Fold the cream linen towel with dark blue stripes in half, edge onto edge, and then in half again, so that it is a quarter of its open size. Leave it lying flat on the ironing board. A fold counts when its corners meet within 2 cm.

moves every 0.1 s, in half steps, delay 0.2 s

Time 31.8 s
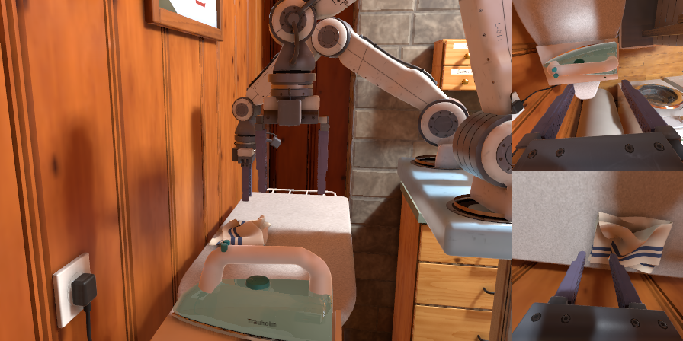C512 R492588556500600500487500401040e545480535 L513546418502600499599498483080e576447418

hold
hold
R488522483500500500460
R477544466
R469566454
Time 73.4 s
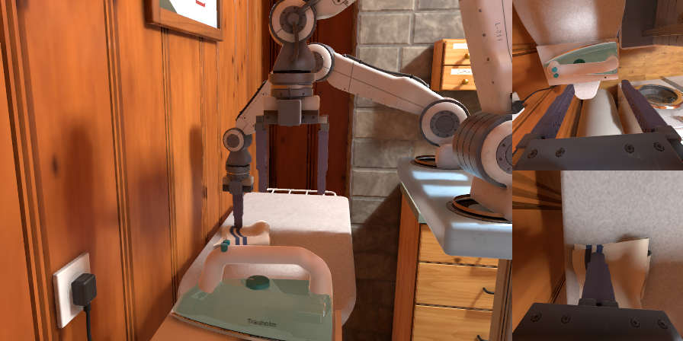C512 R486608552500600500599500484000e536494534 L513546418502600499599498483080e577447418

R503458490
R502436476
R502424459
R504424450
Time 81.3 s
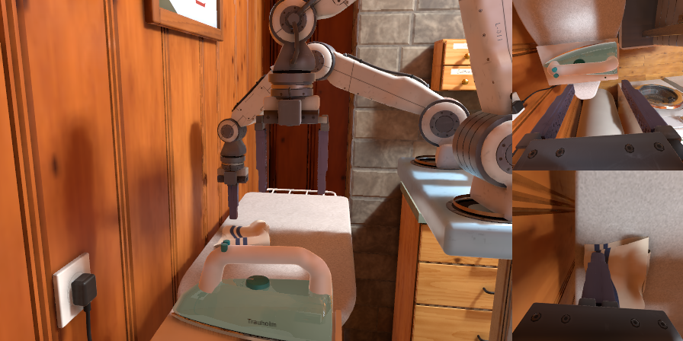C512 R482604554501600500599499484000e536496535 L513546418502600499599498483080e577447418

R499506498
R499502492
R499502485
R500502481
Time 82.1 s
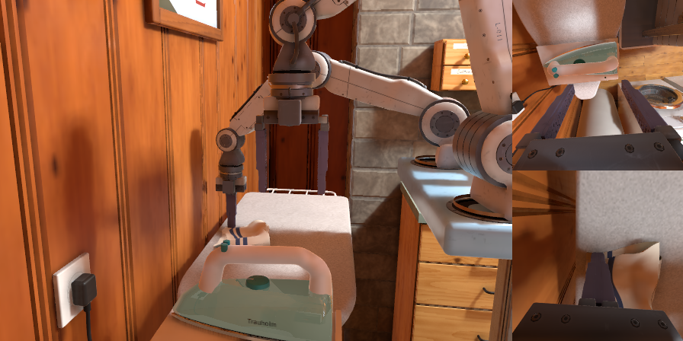C512 R481609554500600500599500484000e534499535 L514546418502600499599498483080e576447418

R502496493
R501486497
R503466497
R507442495
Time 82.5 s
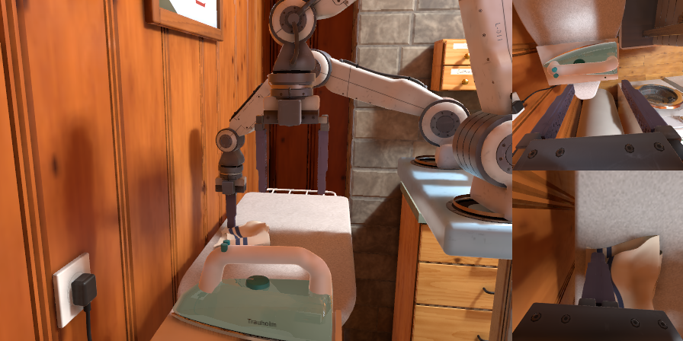C512 R481609552500600500599500484000e534498533 L513546418502600499599498483080e576447418

R521424486
R540418469
R544432463
R532458472
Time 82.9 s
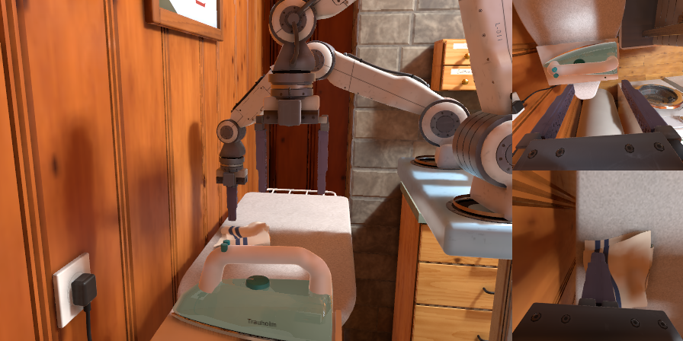C512 R482601551500600500599500484000e537492532 L513546418502600499599498483080e577447418

hold
hold
hold
R502500499
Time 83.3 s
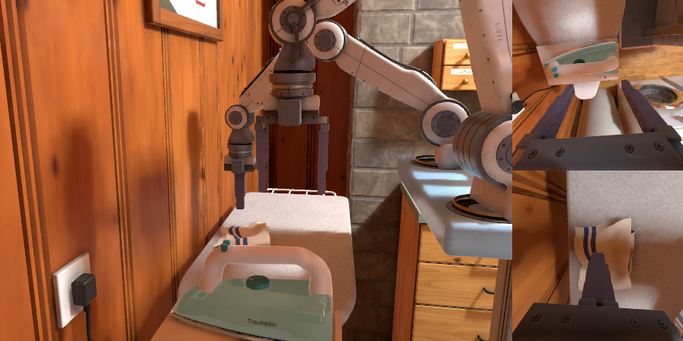C512 R487592546499600500599501484000e542482529 L513546418502600499599498483080e576447418

hold
R498504501
R480524505
R460548508
R457572509
R464584506
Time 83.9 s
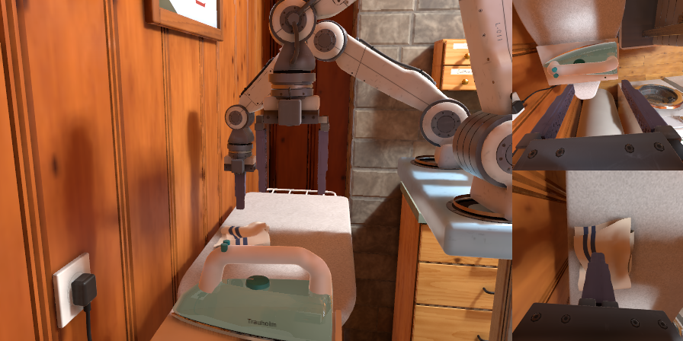C512 R487593546500600500599500484000e541483529 L514546418502600499599498483080e577447418

R480570503
R490548501
R494524502
hold
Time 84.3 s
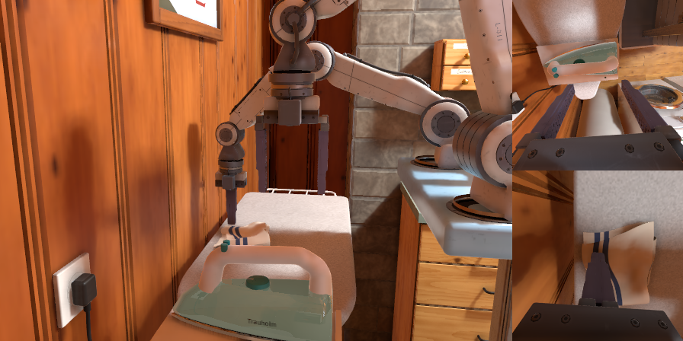C512 R481605547501600500599499484000e535495531 L513546418502600499599498483080e577447418

R502504506
R506500511
R510500516
R510500518
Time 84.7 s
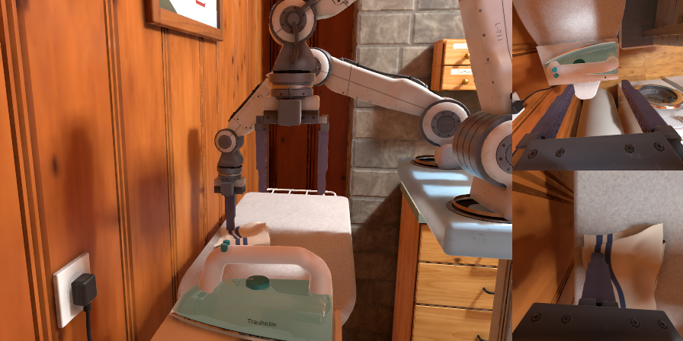C512 R480608547500600500599500484000e534497531 L513546418502600499599498483080e577447418

R509500518
R509500518
hold
hold
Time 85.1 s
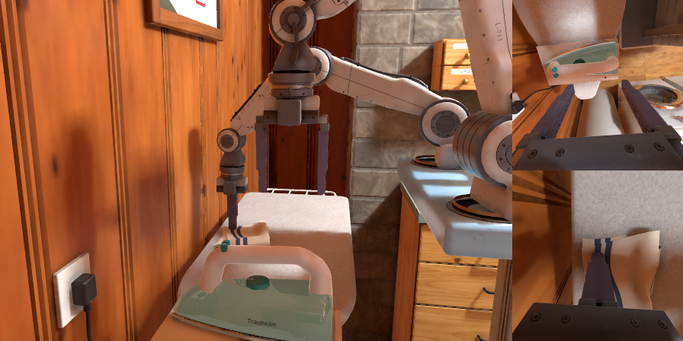C512 R482608550500600500599500484000e535497533 L513546418502600499599498483080e576447418

R501490502
R501476502
R506452498
R512432492
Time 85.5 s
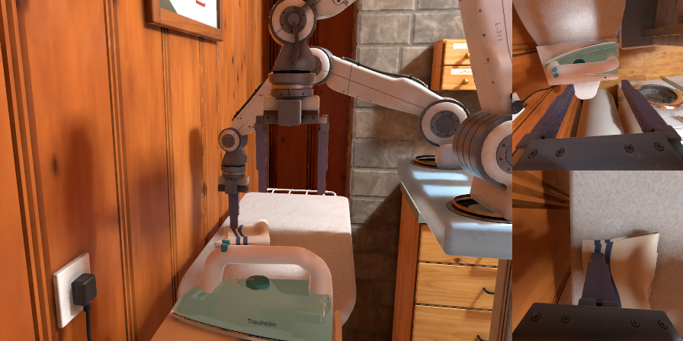C512 R483608551500600500599500484000e535496534 L513546418502600499599498483080e576447418

R525422474
R533426461
R528448465
hold
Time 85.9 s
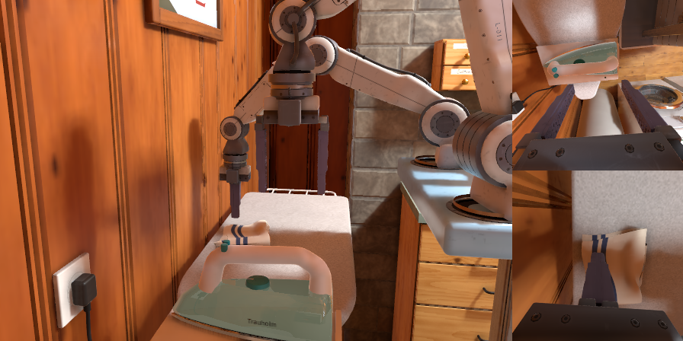C512 R484599550500600500599500484000e538489532 L513546418502600499599498483080e576447418

R507492491
hold
hold
R500500500
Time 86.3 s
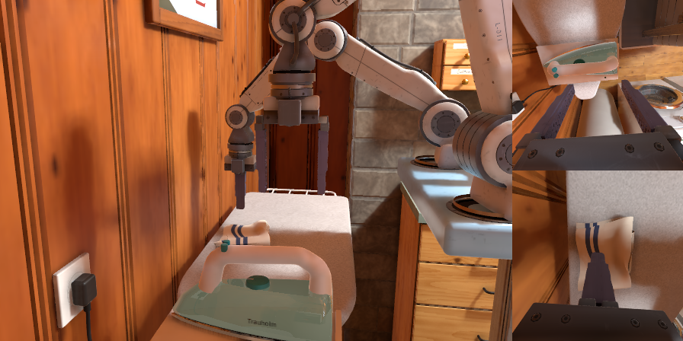C512 R488592546500600500599500484000e542482529 L513546418502600499599498483080e576447418

R489512517
R467532545
R454560563
R454586563
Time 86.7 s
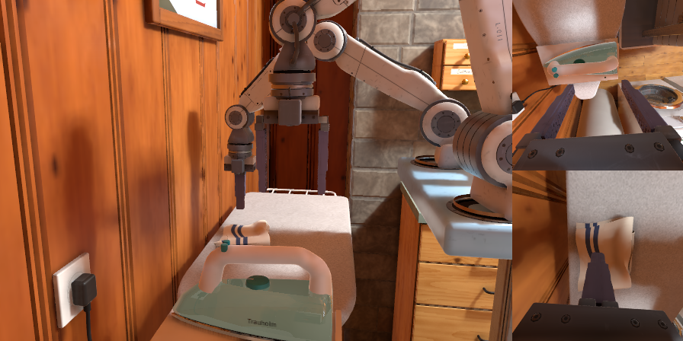C512 R487593547500600500599500484000e542482529 L514546418502600499599498483080e577447418

R467588544
R481570526
R493542511
hold
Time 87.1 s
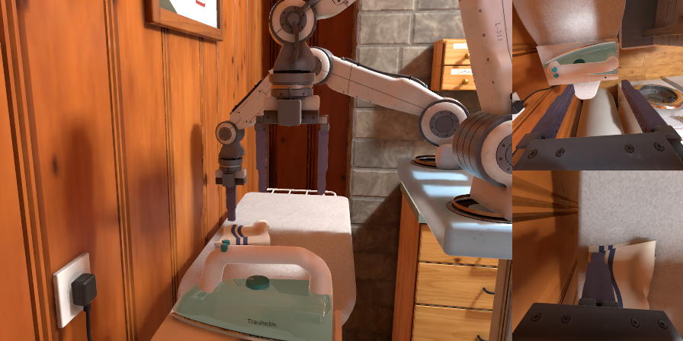C512 R480606556500600500599500484000e536497535 L513546418502600499599498483080e577447418

R499506498
R498504494
R499502492
R500502487
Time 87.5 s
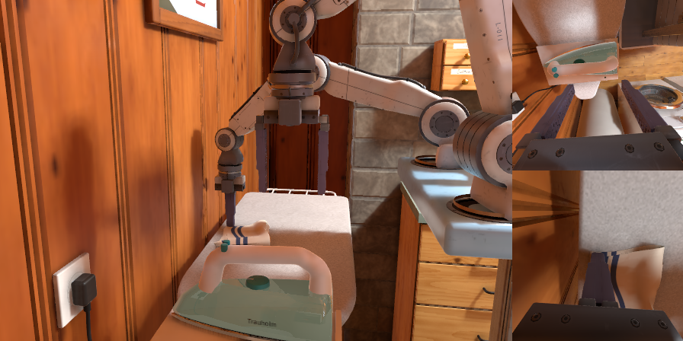C512 R480609557500600500599500484000e534501536 L514546418502600499599498483080e577447418

R500502487
R502502487
R500502489
hold
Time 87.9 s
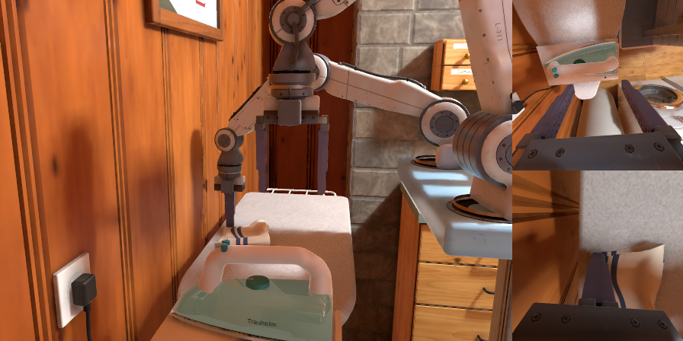C512 R480609555500600500599500484000e534500536 L514546418502600499599498483080e576447418

R501496496
R501486497
R506466498
R509440497
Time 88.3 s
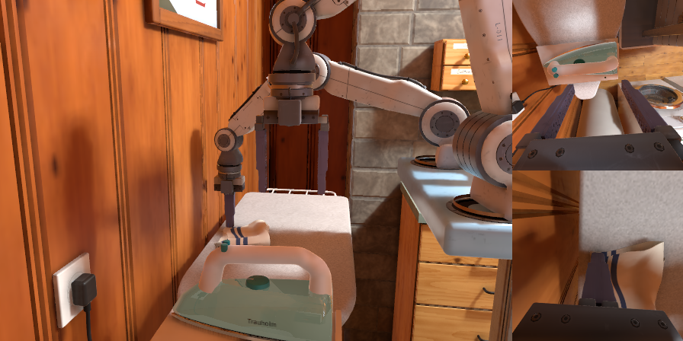C512 R480609554500600500599500484000e534500535 L513546418502600499599498483080e576447418

R525422481
R547418452
R553432439
R539458454
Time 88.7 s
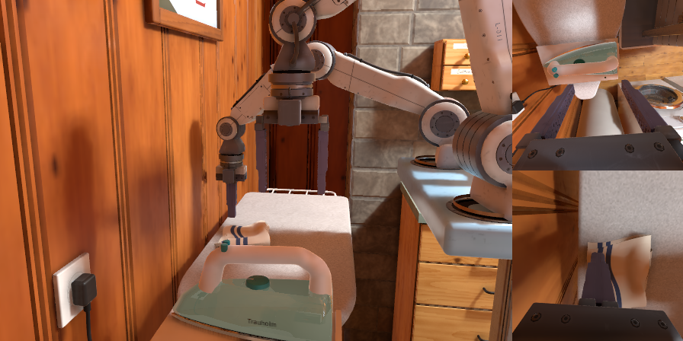C512 R482599553500600500599500484000e537493534 L513546418502600499599498483080e577447418

hold
hold
hold
hold
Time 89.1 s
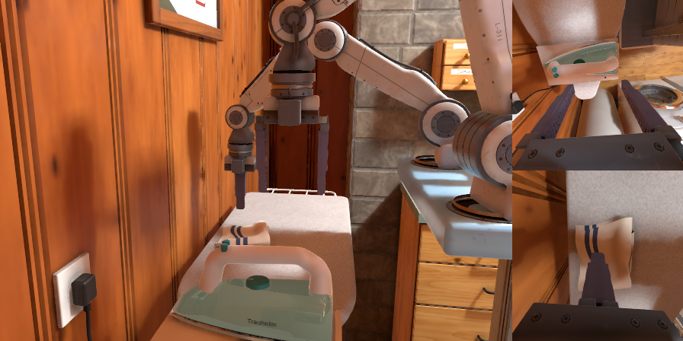C512 R488592546500600500599501484000e542482529 L513546418502600499599498483080e576447418

R505478502500508500540
R511454507500514500540
R523426517500520500540
R533410527500522500540
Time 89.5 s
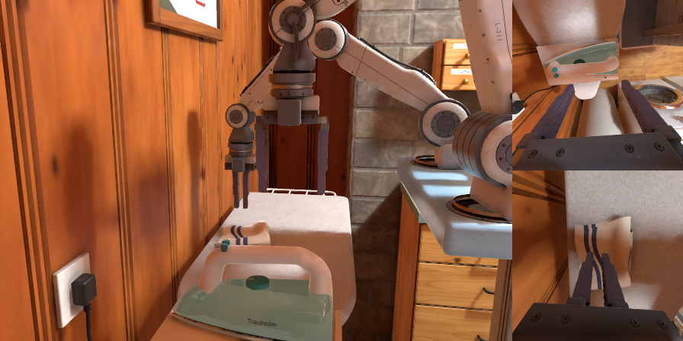C512 R488591546500600500598500482029e542481529 L513546418502600499599498483080e577447418

R547406536499524498500
R558408543500524500500
R569420550500522500500
R578430557500522500500
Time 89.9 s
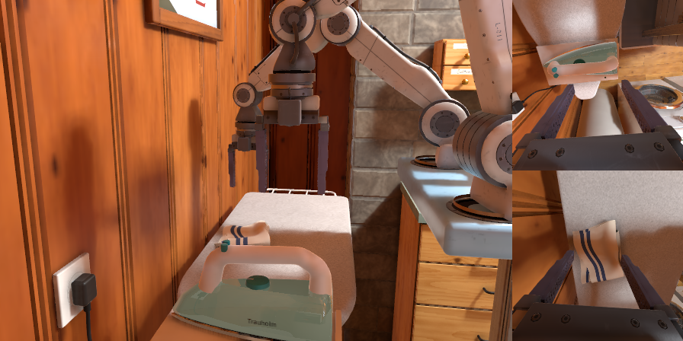C512 R494577550500600500595500470080e550473529 L514546418502600499599498483080e576447418

R581440561499522498500
R584444564499524498500
R586446563499522498500
R586448563500522500500
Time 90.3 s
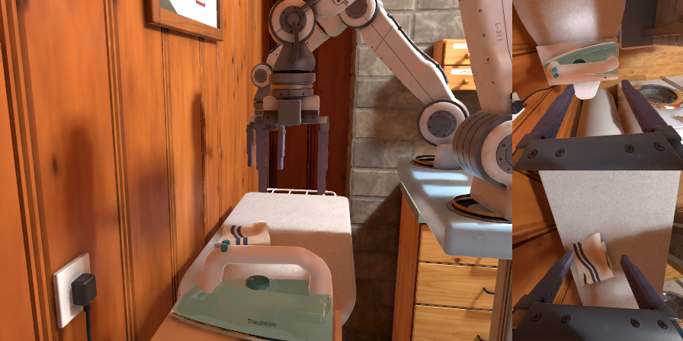C512 R506565559500600500590500457080e561463531 L513546418502600499599498483080e576447418

R578452557500522500500
R567458551502524499500
R554466540501524497500
R543474531499522498500
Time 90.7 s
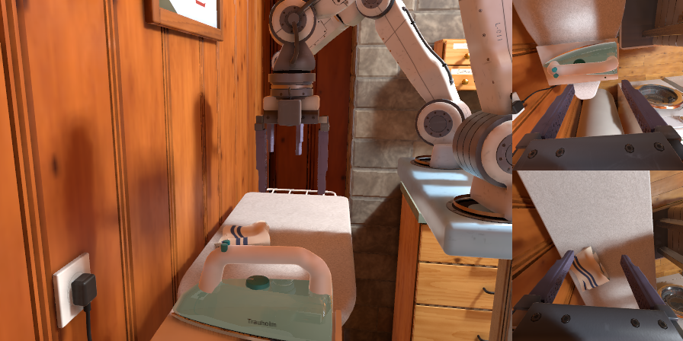C512 R520557569499600500584501446080e572457533 L514546418502600499599498483080e576447418

R528482520
R514492510500508500500
hold
hold
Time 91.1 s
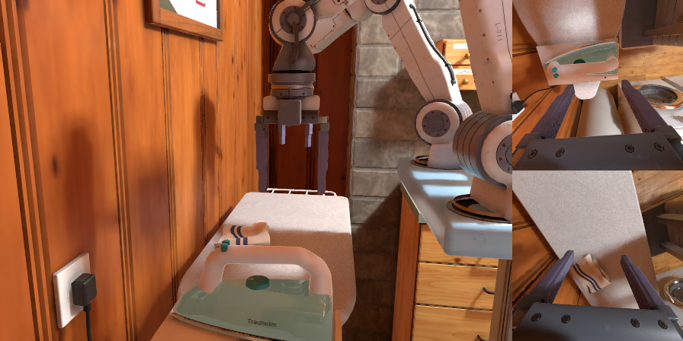C512 R527552574500600500578500437080e577455533 L514546418502600499599498483080e576447418

hold
hold
hold
hold
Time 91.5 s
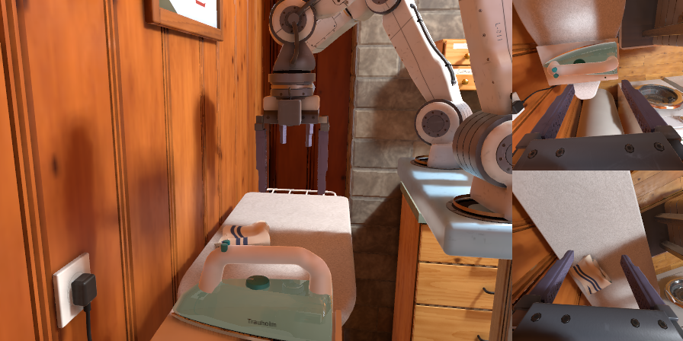C512 R527552574500600500577500436080e578455533 L514546418502600499599498483080e577447418

hold
hold
hold
hold
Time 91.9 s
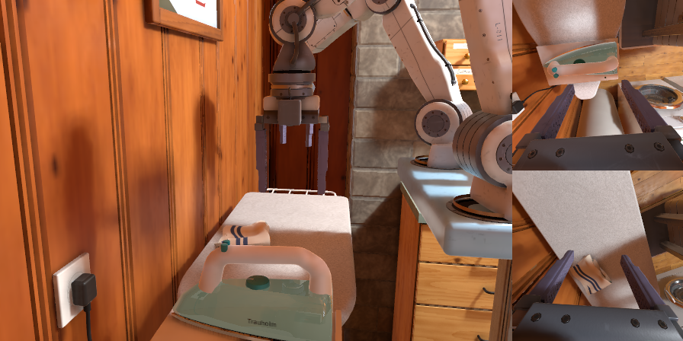C512 R527552574500600500577500436080e578455533 L513546418502600499599498483080e577447418

done
